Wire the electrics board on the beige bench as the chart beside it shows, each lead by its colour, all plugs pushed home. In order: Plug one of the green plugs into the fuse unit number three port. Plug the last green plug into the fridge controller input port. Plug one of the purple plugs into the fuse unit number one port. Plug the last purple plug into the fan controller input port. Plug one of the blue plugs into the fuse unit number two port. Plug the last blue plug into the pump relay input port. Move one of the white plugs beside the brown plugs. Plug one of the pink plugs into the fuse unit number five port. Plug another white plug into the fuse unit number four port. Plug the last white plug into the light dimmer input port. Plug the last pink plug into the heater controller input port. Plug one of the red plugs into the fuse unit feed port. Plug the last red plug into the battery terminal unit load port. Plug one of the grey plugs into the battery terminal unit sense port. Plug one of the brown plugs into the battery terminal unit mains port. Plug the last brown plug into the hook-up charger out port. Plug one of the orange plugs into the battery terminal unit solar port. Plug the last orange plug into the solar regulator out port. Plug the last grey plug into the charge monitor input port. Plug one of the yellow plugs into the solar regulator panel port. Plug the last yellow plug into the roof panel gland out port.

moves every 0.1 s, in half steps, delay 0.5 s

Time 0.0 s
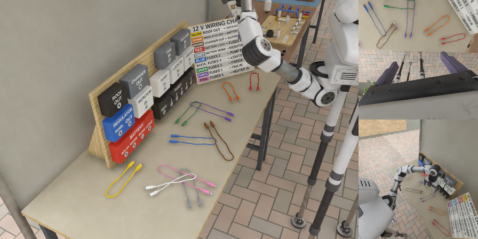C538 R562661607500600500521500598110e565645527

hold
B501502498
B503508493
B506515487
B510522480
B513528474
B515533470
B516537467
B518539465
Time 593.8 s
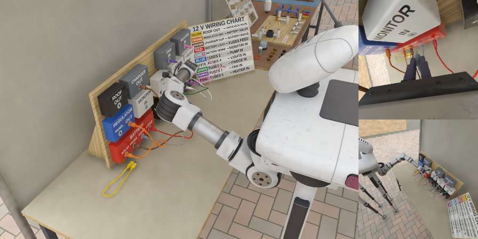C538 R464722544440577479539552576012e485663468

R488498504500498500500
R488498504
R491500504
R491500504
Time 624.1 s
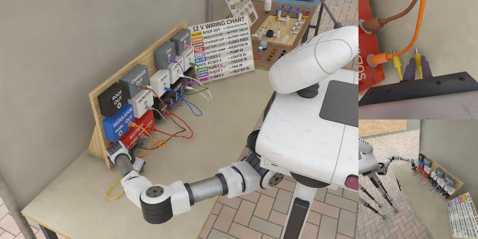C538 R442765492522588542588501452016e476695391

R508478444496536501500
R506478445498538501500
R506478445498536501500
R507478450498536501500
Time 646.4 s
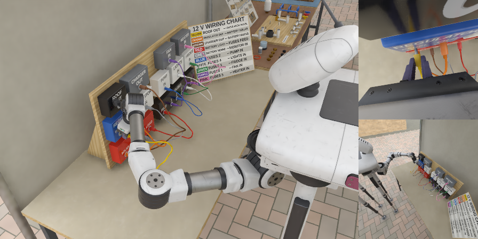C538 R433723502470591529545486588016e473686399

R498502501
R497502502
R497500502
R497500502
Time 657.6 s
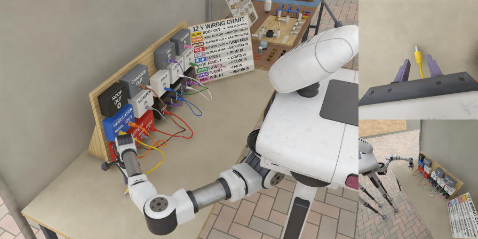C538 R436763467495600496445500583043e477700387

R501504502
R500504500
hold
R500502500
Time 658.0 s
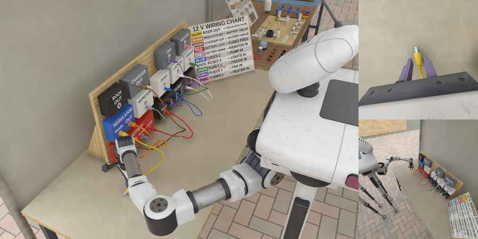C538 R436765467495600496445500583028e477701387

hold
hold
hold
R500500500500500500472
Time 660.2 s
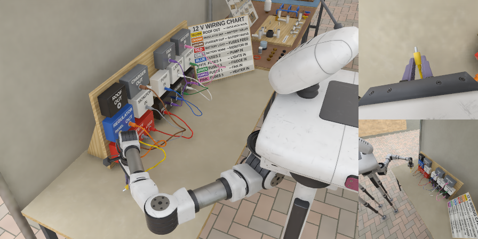C538 R437757465488599494449499586017e478696385

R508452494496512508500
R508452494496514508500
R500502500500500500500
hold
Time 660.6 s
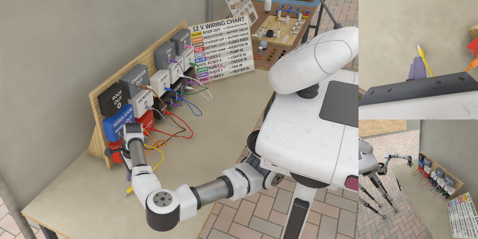C538 R438746464482598492457499590000e480689383

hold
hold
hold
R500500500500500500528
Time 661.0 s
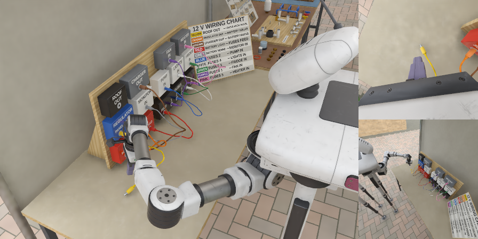C538 R440736462476597491466500594000e482682381

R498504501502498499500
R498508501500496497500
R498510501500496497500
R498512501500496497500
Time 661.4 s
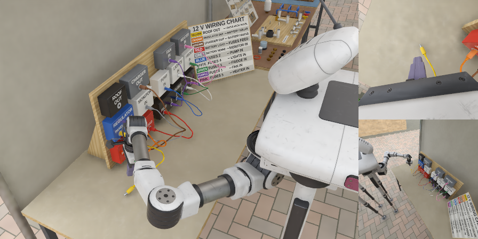C538 R440738462478597491463500593000e481684382

R498512501502494496500
R498512501
R498512501502496499500
R497510502502494499500
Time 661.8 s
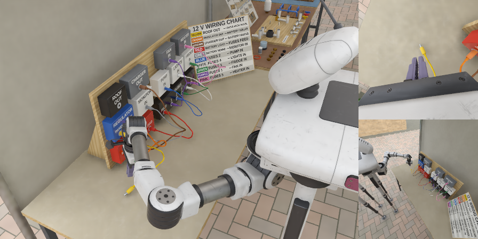C538 R439739463479597491462500592011e481684382

R497510502502494496500
R497510502502496496500
R498512501500496497500
R500512503500496497500
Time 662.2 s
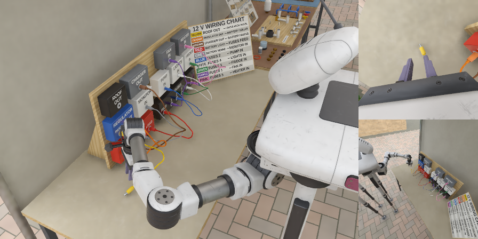C538 R439742463481598492459500591028e480686383

R500512503502496499500
R497512502502494499500
R498512501500494497500
R498510501502496496500
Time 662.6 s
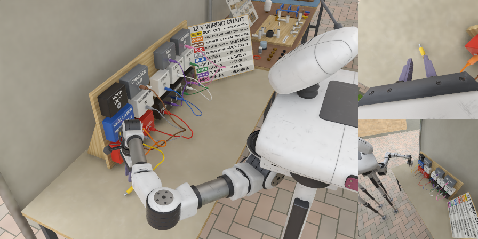C538 R438744463484598492455500589028e480687383

R498510501502496496500
R497510502502496499500
R497512502502496499500
R498512501500494497500
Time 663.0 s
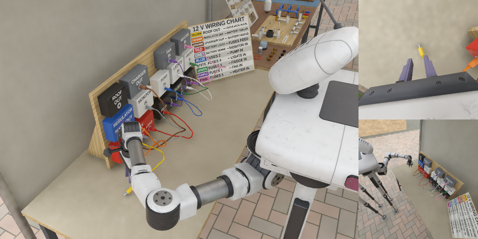C538 R438747464485599492452500588028e479689384

R500510503502494496500
R498510504503496498500
R497510502502496499500
R497512502502496499500
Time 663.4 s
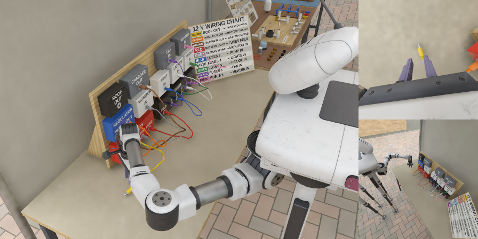C538 R438749464488599493449500586028e479691385

R498512501502496499500
R498512501502494496500
R498512501
R500512503502496499500
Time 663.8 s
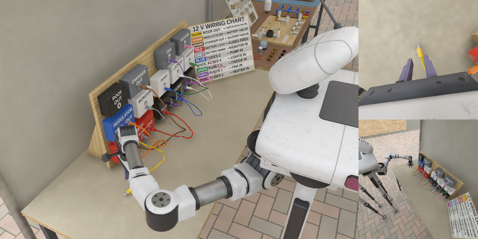C538 R437751465490599494446500584028e478692385

R498510501502496499500
R498510501502496496500
R497510502502494496500
R497510502
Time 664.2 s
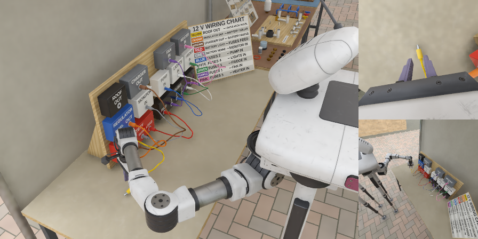C538 R437754465492600495443500582028e478694386

R498510501502498499500
R500510500
R499512498
R500512500
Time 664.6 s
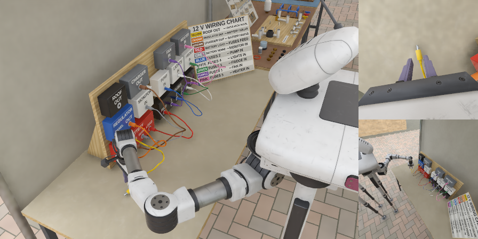C538 R437756465494600496441500580028e478696386

R501512502
R501512502
R500512500
R500512500
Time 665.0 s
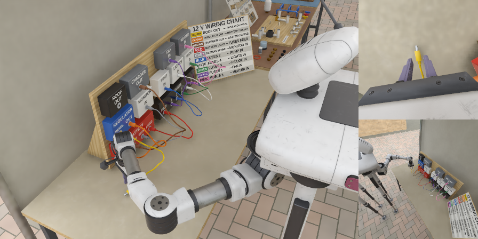C538 R436758466496600497439500579028e478697386

R500512500
R500512500
R500512500
R500512500
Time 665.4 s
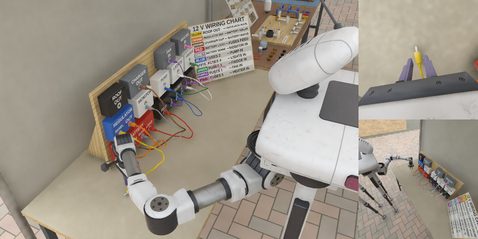C538 R436761466496600497439500579028e478698386

R500512500
R500512500
R500510500
hold
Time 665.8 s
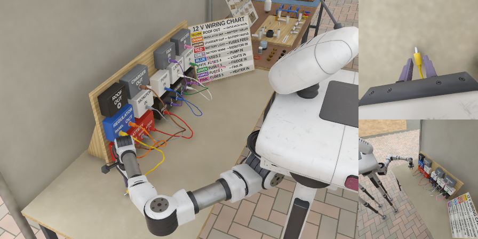C538 R436764466496600497439500579028e478700386

R500502500
R500502500
hold
R502502499
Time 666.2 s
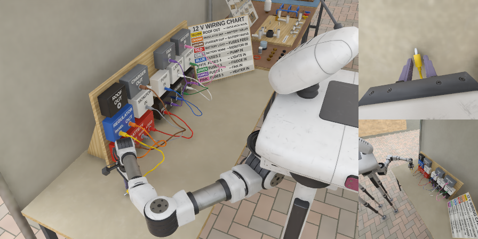C538 R436766466496600497439500579028e478701387

hold
R500502500
Re500506500
hold
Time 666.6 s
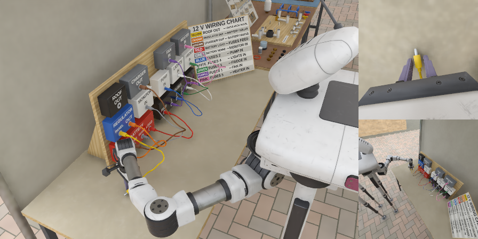C538 R436767466496600497439500579028e478701387

hold
R501498502
R501498502500500500472
R501500502
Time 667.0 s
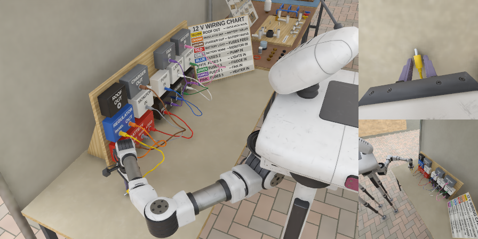C538 R436768466496600497439500579028e478701386

hold
hold
hold
hold
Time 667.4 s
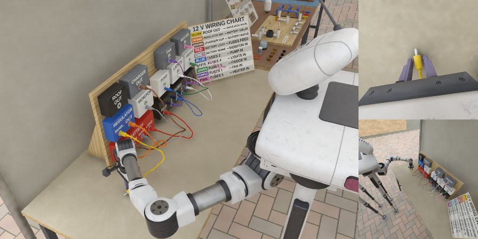C538 R436768466496600497439500579028e478702387

hold
hold
R499492498497500502500
R498484497495502506500
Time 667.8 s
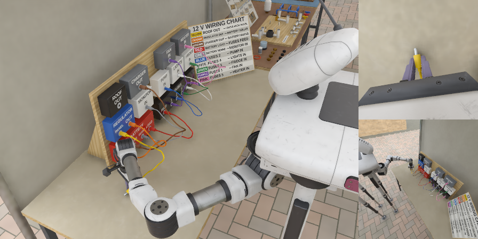C538 R437768466495600497439500579016e478702387

R496474495494504509500
R495466494493506510500
R494462492491506512500
R495462494491506512500
R496464495491506512500
R498464494491508512500
R501464494493508510500
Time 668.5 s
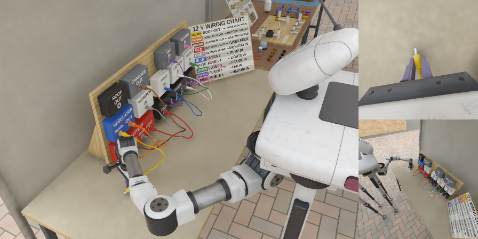C538 R436764466491599494440500580016e478699387

R504464495494508509500
R505464496494510509500e503480498
R503464498494510509500
R503466498494510509500
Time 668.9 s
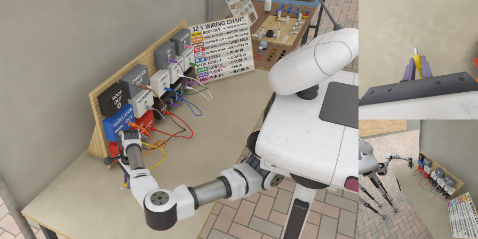C538 R435756464482598488444500583016e478692387

R505464496494510509500
R505462496494510509500
R506464498494510509500
R506464498496508508500
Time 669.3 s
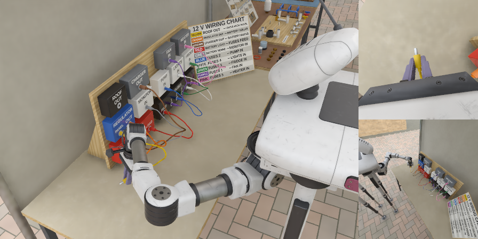C538 R436747463473595485451500587016e479686386

R506462498496510508500
R506464501496510508500
R508464504496512508500
R509466508498514507500
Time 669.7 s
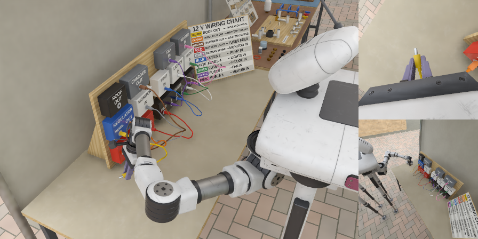C538 R437740462465592484457500590016e480680385

R508466511498514504500
R508468514500514503500
R509468516500514503500e503492498
R511468514500516503500
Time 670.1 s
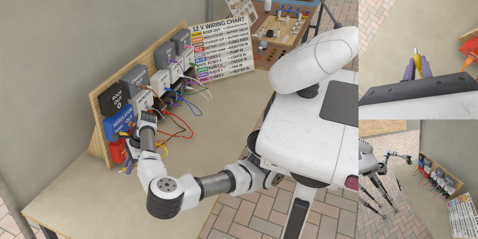C538 R438733462459590484463500593016e482676384

R512468513500516503500
R511468512500516503500
R511466512500514503500
R511466512500514503500
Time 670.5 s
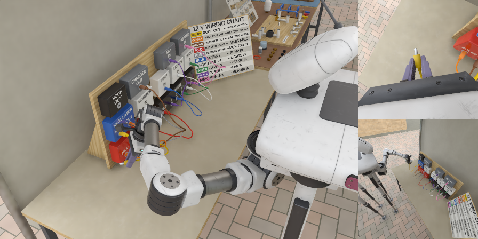C538 R440725464454588487473500596016e483672383

R511466514500516503500
R511468514500516503500
R508470514500514503500
R508472517500514503500
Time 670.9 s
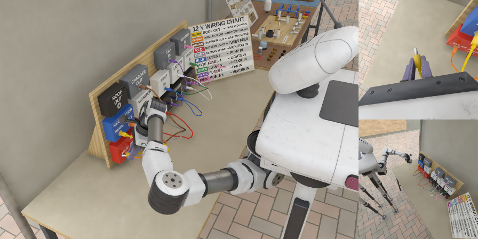C538 R442717468450587493486500599016e485669382

R508472521500516500500
R509474526500518497500
R509478528500516497500
R508482531500516497500
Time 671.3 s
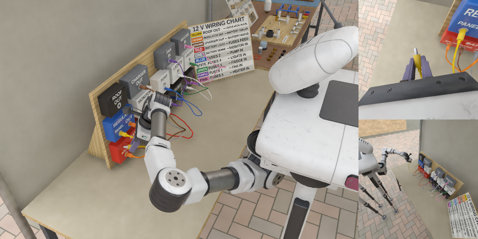C538 R445711470448586498496500600016e486667382

R510480533500516497500
R510480530500516497500
R510482530499516498500
R508480531499516498500
